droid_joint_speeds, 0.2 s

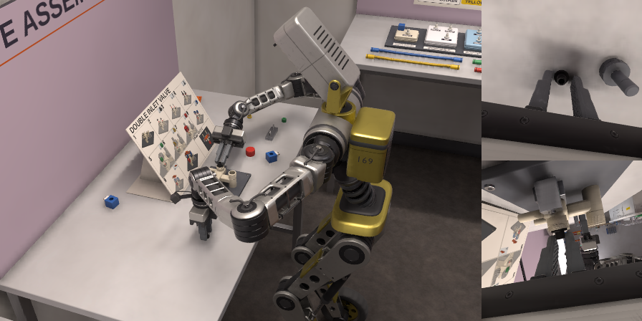R joints 63 40 -77 103 -65 39 -52, 423 32 82, -1 90 -44, -100 -1 0, 12. L joints 94 76 -106 120 -95 79 -135, 357 320 19, 0 -1 -100, 1 -100 1, 28. Torso joints 380. Base. Camera -211 1453 1190, 30 -76 -58, -94 -35 -2

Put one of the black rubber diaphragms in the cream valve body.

[-0.03, 0.00, 0.00, -0.02, 0.01, 0.00, -0.04, 1.00, 0.00, 0.00, 0.00, 0.00, 0.00, 0.00, 0.00, 0.75, 0.000, 0.000, 0.000, 0.00]
